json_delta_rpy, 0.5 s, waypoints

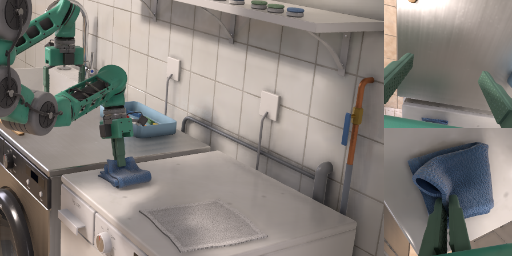R 416 -36 27, 0 -31 -95, 0 -95 31, 6. L 404 334 164, 0 0 -100, 100 -4 0, 104. Base. Camera -405 -1518 669, 56 78 -29, 82 -56 7

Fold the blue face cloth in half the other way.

{"right": {"position": {"x": -1.1, "y": 6.4, "z": -19.6}, "rotation": {"roll": 12.9, "pitch": -0.4, "yaw": -0.1}, "grip": 0.04}, "left": {"position": {"x": -0.1, "y": -0.3, "z": -0.1}, "rotation": {"roll": -0.1, "pitch": 0.0, "yaw": 0.0}}}
